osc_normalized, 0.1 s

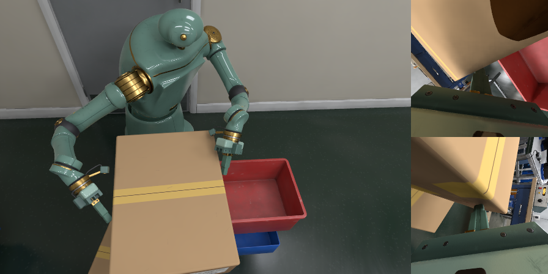R 473 -613 757, 83 -4 -55, 55 7 83, 0. L 648 -222 755, 31 -66 -68, 31 75 -58, 0. Camera 886 -695 1582, -37 52 -77, 77 63 6

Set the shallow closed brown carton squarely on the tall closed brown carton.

[-0.082, -0.054, -0.056, 0.006, 0.022, -0.024, 1.00, -0.085, -0.043, -0.059, 0.000, 0.000, 0.000, 1.00]
